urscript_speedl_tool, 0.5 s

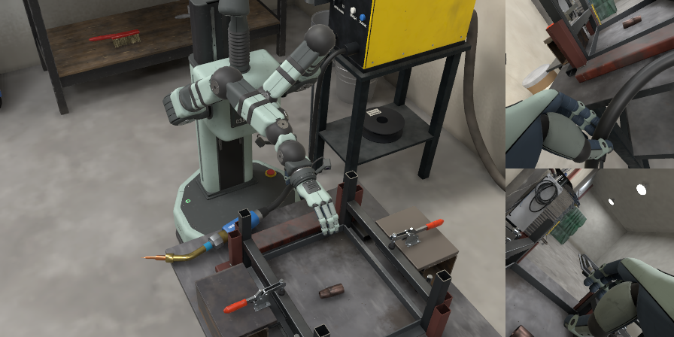R 171 1009 920, 27 82 -50, 26 -56 -79, 45, tips 12 10 104, 17 67 105, 4 68 105, -11 68 102. L 113 1174 1242, -11 94 -33, -82 10 56, 18, tips 13 -18 106, 18 -51 107, 3 -47 107, -11 -46 102. Camera 1875, -1 67 75, 100 1 0

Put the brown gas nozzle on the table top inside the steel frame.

speedl(in_tool([0.000, 0.000, 0.000, 0.00, 0.00, 0.00]), a=5) # right
rq_move(113) # right
set_thumb([0.000, 0.000, 0.000]) # right
set_index([0.000, 0.000, 0.000]) # right
set_middle([0.000, 0.000, 0.000]) # right
set_ring([0.000, 0.000, 0.000]) # right
speedl(in_tool([0.009, -0.070, -0.034, -0.03, -0.12, 0.51]), a=5) # left
rq_move(251) # left
set_thumb([0.009, -0.070, -0.035]) # left
set_index([-0.002, 0.044, -0.022]) # left
set_middle([0.001, 0.019, -0.011]) # left
set_ring([0.000, 0.011, 0.000]) # left
